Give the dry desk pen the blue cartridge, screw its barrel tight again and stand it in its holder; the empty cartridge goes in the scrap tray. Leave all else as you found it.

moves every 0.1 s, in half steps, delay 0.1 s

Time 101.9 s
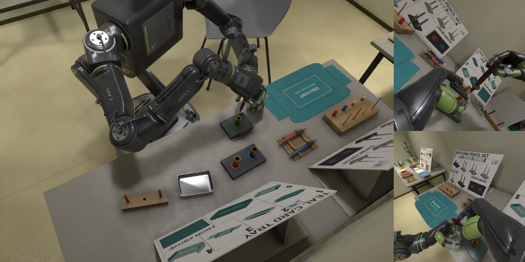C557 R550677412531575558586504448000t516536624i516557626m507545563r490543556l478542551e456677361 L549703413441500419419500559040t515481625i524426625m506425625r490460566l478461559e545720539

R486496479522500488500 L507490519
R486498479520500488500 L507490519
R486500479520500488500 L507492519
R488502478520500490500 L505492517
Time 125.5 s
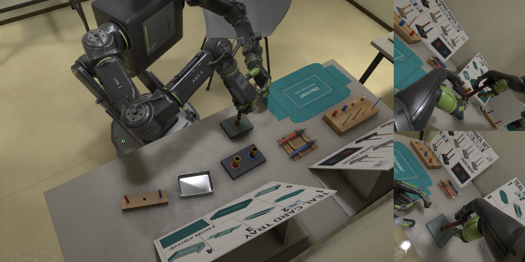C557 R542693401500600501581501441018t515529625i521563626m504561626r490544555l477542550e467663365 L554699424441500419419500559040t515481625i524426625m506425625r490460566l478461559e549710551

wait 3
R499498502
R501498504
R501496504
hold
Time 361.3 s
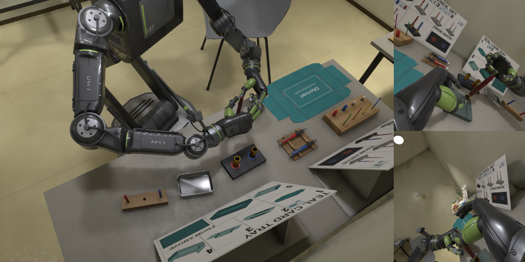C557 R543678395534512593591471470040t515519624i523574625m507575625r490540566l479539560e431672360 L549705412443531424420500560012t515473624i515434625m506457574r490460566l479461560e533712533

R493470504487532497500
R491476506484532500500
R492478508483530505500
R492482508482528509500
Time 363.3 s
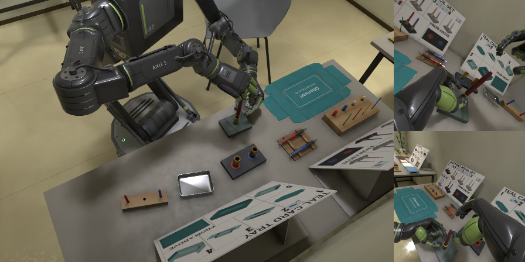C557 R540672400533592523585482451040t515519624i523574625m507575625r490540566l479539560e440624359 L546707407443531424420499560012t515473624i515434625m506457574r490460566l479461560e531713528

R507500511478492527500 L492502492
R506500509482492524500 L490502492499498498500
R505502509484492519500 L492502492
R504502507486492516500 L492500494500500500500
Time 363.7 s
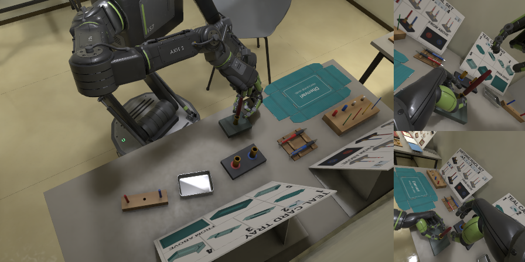C557 R541673401512599510591493458040t515519624i523574625m507575625r490540566l479539560e450616364 L544708404443531424420500560012t515473624i515434625m506457574r490460566l479461560e529714526

R503500505489494513500 L495500495
R501500504492496510500 L495500495
R499500502493498506500
L498498499
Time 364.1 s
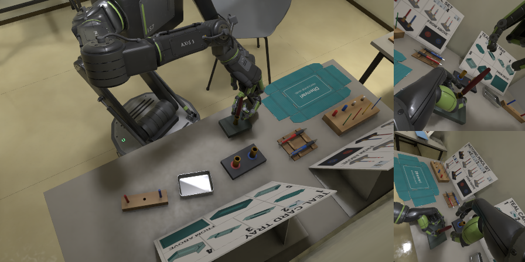C557 R542673402501600502593500463040t515519624i523574625m507575625r490540566l479539560e455613367 L543708403443531424420500560012t515473624i515434625m506457574r490460566l479461560e529715524

hold
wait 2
Rt500499500i500502500m500499499
Rt500492501i499511502m499487493
Rt500481501i496522501m498475477
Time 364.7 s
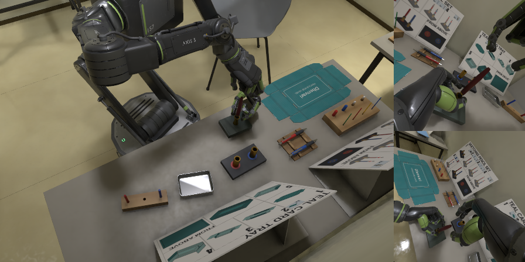C557 R542673402500600500593500463040t515519624i523575625m507574625r490540566l479539560e456613367 L543708403443531424420500560012t515473624i515434625m506457574r490460566l479461560e528715524

Rt500475499i494523499m499472459
Rt500477498i494520497m502482461
Ri495511497m501494477
Rm500500489
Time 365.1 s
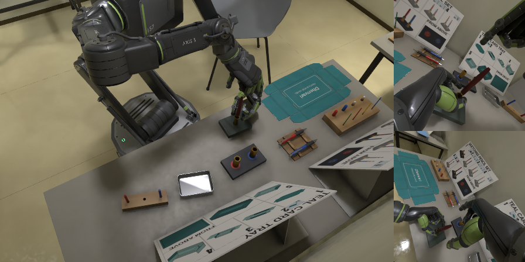C557 R542673402500600500593500463062t515494624i518600625m506544586r490540566l479539560e456613367 L543708403443531424420500560012t515473624i515434625m506457574r490460566l479461560e528715524

hold
Rt500502501i500499501
R499500502t500516502i500488502 L499498502t500498500i500502500
R498504501t500516501i500489502 L499500504t501494499i501506499m500500498r500500498l500499498
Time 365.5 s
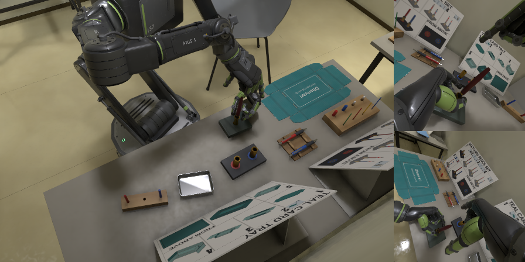C557 R542673402500600500593500463071t515488623i515606624m506544575r490540566l479539560e456613367 L543708403443531424420500560012t515473624i515434625m506457574r490460566l479461560e528715524

R498508501t500512500i500489500e503498503 Lt500499500i500501500m500500501r499500500l500499500
R501512502 L499500502t500495499i500504499m500500499r500500499l500500499
R501512504i500498498 L497498503t499501500i499500500m500500501r500500501l500500501
R501514504t500501498i500493499 Lt500496499i500504499m500500499r500500499l500500499
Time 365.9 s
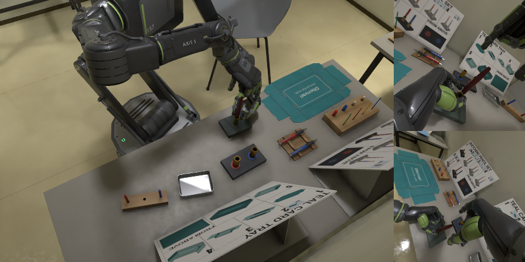C557 R542676402500600500593500463046t515505626i515590626m506544575r490540566l479539560e456613368 L543708403443531424420500560007t516469624i516437625m506457574r490460565l479460559e528715525

R499516502t500510500i500488500 Lt500503501i500497501m500500501r500500501l500500501
R497516503t500512500i500488500 Lt500499500i500501500r500499500l501500500
R497516503t500511500i500488500 Lt501495499i501505499m500500498r500499498l500500498
R499518502t500509500i500488500 Lt500499500i500501500m500499500r500500501l500501500
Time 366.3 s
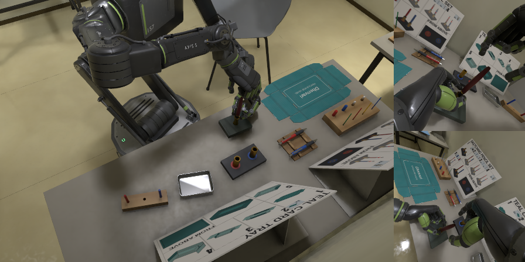C557 R542679402500600500593500463034t515512625i515579625m506544575r490540566l479539560e458615367 L543708403443531424420500560007t515469624i516437625m506457574r490460566l479461559e528715525

R499518502t500509500i500489500 Lt500496499i500504499m500500499r500500499l500500499
R497518503t500509500i500494500 Lt499504501i499496501m500500502r500500502l500500502
R498516501t500500499 Lr500500501
R498512501t500504499i500492498m500500498r500500499l500500499
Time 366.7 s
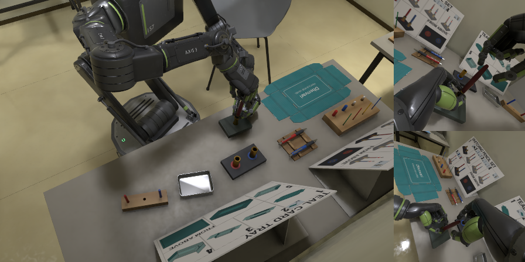C557 R542684403500600500593500463017t515523625i515567626m506544575r490540566l479539560e459617367 L543708403443531424420500560002t516466623i516441624m506457573r490459565l479461558e528715525

R498510501t500504500i500499500m500500499r500500501l500501500
R501508502t500504500i500497499r501500500l500500499
R501506502t501507499i501494499m500500498r500500498l500501498
Rt500501500i500499500m500500501r499500500l501500500
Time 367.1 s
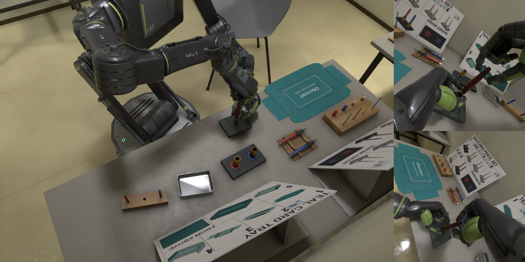C557 R542687403500600500593500463011t515527624i516564625m506544573r490540566l479539559e459619366 L543708403443531424420500560008t515469624i515437625m506457574r490460566l478461560e528715525

R498498501t500504499i500497499m500500499r500500499l501500500
Rt499498501i499506501m500500502r500500502l500500501
Rr500500501l500500501
Rt500498501r500500501
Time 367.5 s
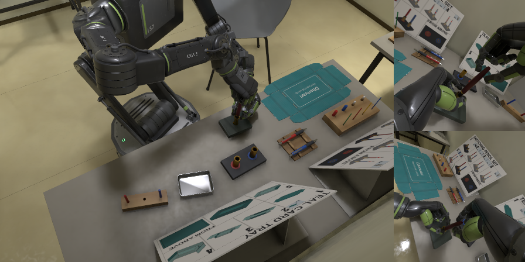C557 R542687403500600500593500463007t515530624i516561624m506544573r490540565l479539559e459619366 L543708403443531424420500560008t515470624i515437625m506457574r490460566l478461560e528715525

Lt500496500i500504500
hold
Lt500496500i500505500
Lt500496500i501505500
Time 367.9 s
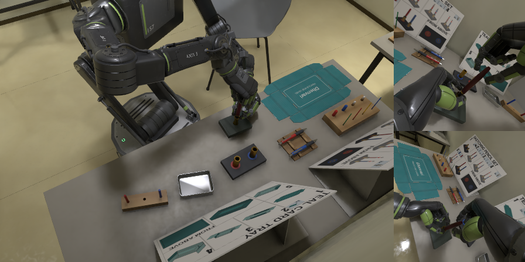C557 R542687403500600500593500463011t515528624i515565625m506544574r490540566l479539560e459619366 L543708403443531424420500560004t515467624i516440625m506457574r490460566l478461560e528715525

Lt500496500i501505500
Lt500499499i500502499
Lt501494498i501506498m500500498r500500499l500500499
Lt501489496i501510496m500500497r500500497l501500497
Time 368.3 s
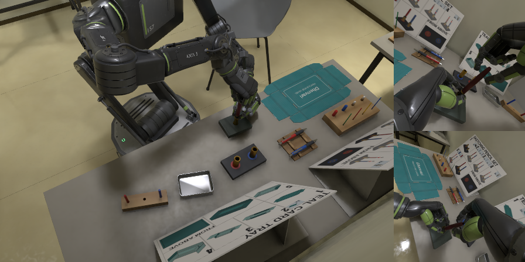C557 R542687403500600500593500463011t515528625i515565625m506544574r490540566l479539560e459619366 L543708403443531424420500560001t515466625i516443626m506457574r490460566l478461560e528715525

Lt501488496i502512496m500500497
Lt501488496m500500497r500500497l501499497
Lm500500497r500500497l501500497
Lm500500497
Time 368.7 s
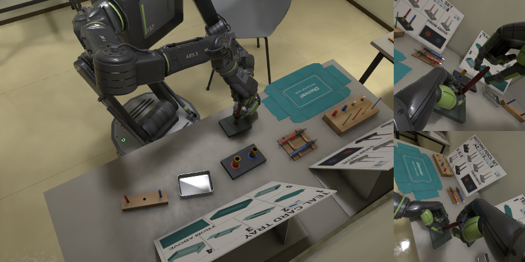C557 R542687403500600500593500463011t515528625i515565625m506544574r490540566l479539560e459619366 L543708403443531424420500560000t515464624i516444625m506456571r490460563l479461557e528715525

Lm500500497r500500497l500500498
hold
Lm500500497r500499497l500500498
Lt502486496i502514495m500500497l500499498
Lt502483494i503517493m500500497r500499498
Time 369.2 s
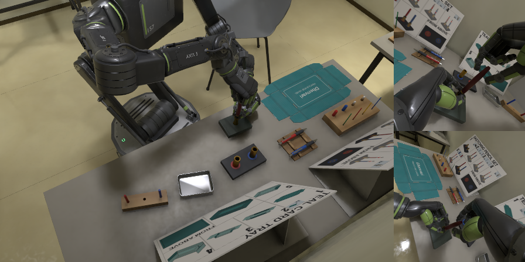C557 R542687403500600500593500463011t515528625i515565625m506544574r490540566l479539560e459619366 L543708403443531424420500560000t515464624i516444625m507456566r490459559l479460553e528715525

Lm500500497r500499498l500499499
Lt502482494i503518493m500499498l500499499
Lr499499499
hold
hold
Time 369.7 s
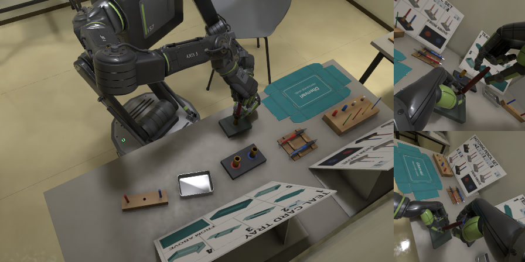C557 R542687403500600500593500463011t515528625i515565625m506544574r490540566l479539560e459619366 L543708403443531424420500560000t515464624i516444626m507455563r490458557l478459551e528715525

Rt500506500i500496500
hold
Rt500506500i500495500
Rt500505500i501495500
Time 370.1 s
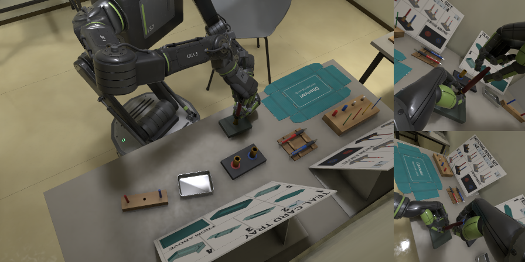C557 R542687403500600500593500463005t515533625i515562625m506544574r490540566l479539560e459619366 L543708403443531424420500560000t515464624i516444626m507455563r490458556l478458551e528715525

Rt500505500i501495500
Rt500503500i501495500
Rt500505498i500495498r500500499
Rt501510496i501491496m500500497r500500497l500500498
Rt501515494i502487494
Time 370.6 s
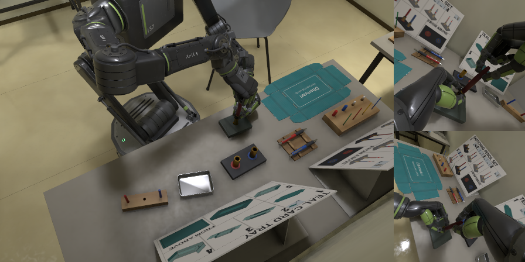C557 R542687403500600500593500463001t515535625i516558626m506544574r490540566l479539560e459619366 L543708403443531424420500560000t515464624i516444626m507455563r490458556l478458551e528715525

Rm500500497r500500497l501500497
Rm500500497r500500497
Rm500500497r500500497l501501498
Rm500500497r500500497l500500498
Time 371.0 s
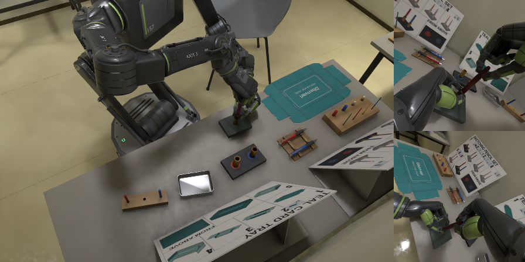C557 R542687403500600500593500463000t515537624i516558625m506544571r490540562l479539557e459619366 L543708403443531424420500560000t515464624i516444626m507455563r490458556l478458551e528715525

Rt501509497i502491497m500500497r500500497l500500498
Rt501505499i501495499m500500497l500500498
Rm500500497r500501498l500501498
hold
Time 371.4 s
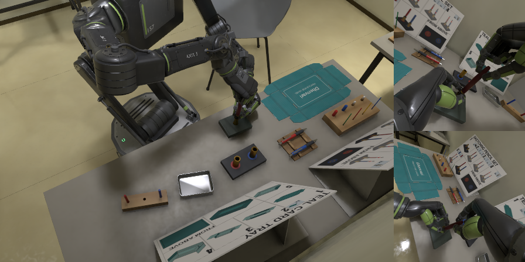C557 R542687403500600500593500463000t515536624i516558625m506544567r490540559l479540554e459619366 L543708403443531424420500560000t515464624i516444626m507455563r490458556l478458551e528715525

Rr500502499l500501499
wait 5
Lt503482493i503518492r500499499
hold
hold
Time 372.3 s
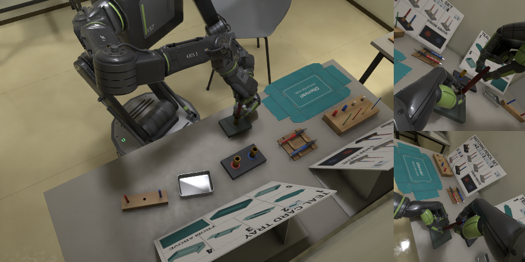C557 R542687403500600500593500463000t515536624i516558625m506544565r490542558l479541552e459619366 L543708403443531424420500560000t515464624i516444626m507455563r490458556l478458551e528715525

hold
hold
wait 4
R498498501500492500500
R498498501500480500500
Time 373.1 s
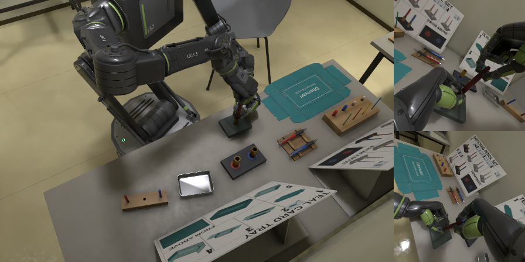C557 R542687403500600500593500464000t515536624i516558625m506544565r490542558l479541552e459619366 L543708403443531424420500560000t515464624i516444625m507455563r490457556l478458551e528715525

R499498502500472500500
R499498502500470500500
R498498501502470499500
R498498501502470499500
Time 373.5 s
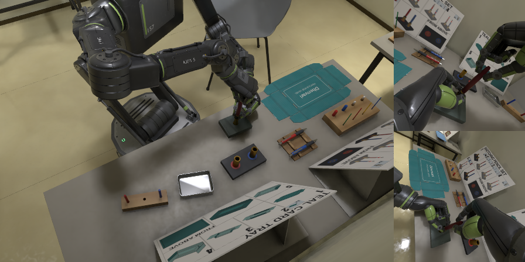C557 R542687403500600500599500484000t516536624i516558625m506544565r490542558l479541552e456620364 L543708403443531424420500560000t515464624i516444625m507455563r490457556l478458551e528715525

R498498501500470500500
R501498502500470500500
R501498502500470500500
R498498501500470500500
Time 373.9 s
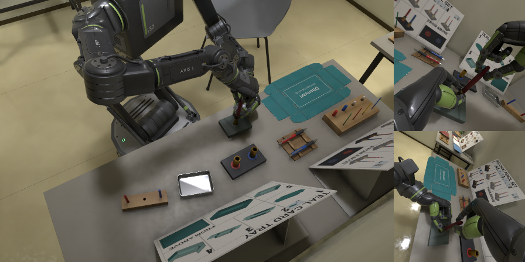C557 R542687403500600500600500507000t516536624i516558625m506544565r490542558l479541552e453623363 L543708403443531424420500560000t515464624i516444625m507455563r490457556l478458551e528715525

R498498501500470500500
R498498501499470498500
R498498501500470500500
R498498501500468500500
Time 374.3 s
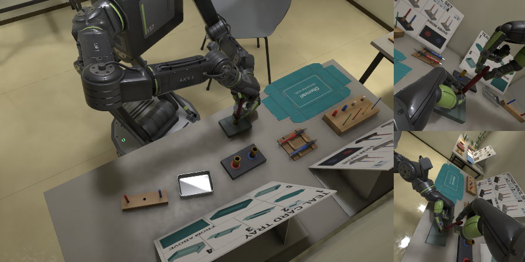C557 R542687402500600500596500530000t516536624i516558625m506544565r490542558l479541552e452626361 L543708403443531424420500560000t515464624i516444625m507455563r490457556l478458551e528715525

R501498502500468500500
R501498502500470500500
R499498502500470500500
R498498501500470500500
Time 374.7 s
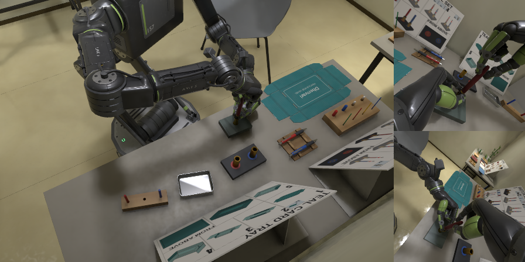C557 R542687403499600500586500551000t516536624i516558625m506544565r490542558l479541552e453631361 L543708403443531424420500560000t516464624i516444625m507455563r490457556l478458551e528715525

R498498501500476500500
hold
hold
Rt499506498
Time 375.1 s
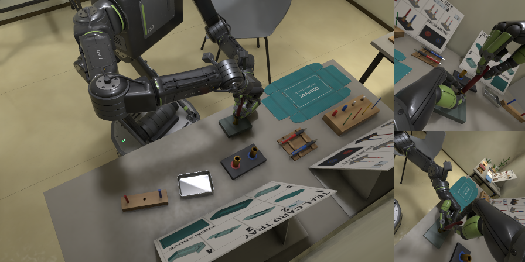C557 R542687402499600500578500562000t516536624i516558625m506544565r490542558l479541552e454634360 L543708403443531424420500560000t516464624i516444625m507455563r490457556l478458551e528715525

hold
R498500501500484500500
R498498501500458500500
R501498502500440500500
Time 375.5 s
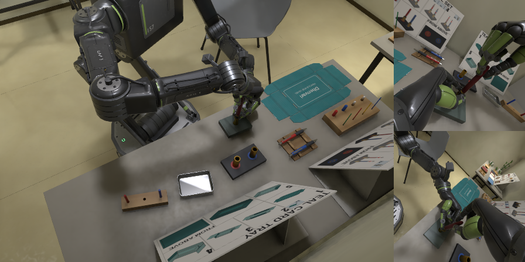C557 R542687402499600500572500569000t515536624i516558625m506544565r490542558l479541552e455635361 L543708403443531424420500560000t516464624i516444625m507455563r490457556l478458551e528715525

R501498502500434500500t501507498i501493498r499500500
R501498502499436498500t501506498i501494498
R499498502499440498500t501507498
R498498501500440500500
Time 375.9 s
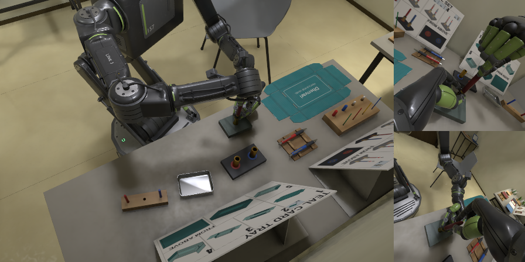C557 R542687402500600500532500595000t515536624i516558625m506544565r490542558l478541552e463641364 L543708403443531424420500560000t516464624i516444625m507455563r490457556l478458551e528715525

R500498500500438500500t500507498
R501498502500438500500t500508498i501493498
R499500502498438501500t500509497i501491497m500501499r500501499l500500499
R499500502498440501500t500511496i501489496m500501498l500501499
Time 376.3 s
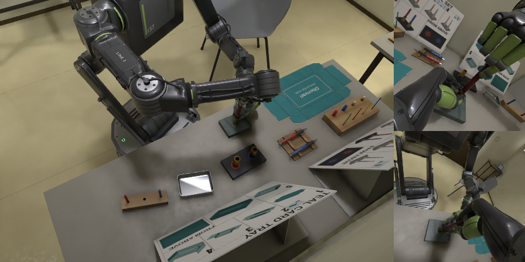C557 R542687402500600501485499599000t515536624i516558625m506544565r490542558l478541552e475643371 L543708403443531424420500560000t516464624i516444625m507455563r490457556l478458551e528715525

R498498501500444500500t501512496i502488496
R498498501500450500500t501514495i502487495r500501499
R499498502498452501500m500500499l500500499
R501498502498452501500t501512496i501489496
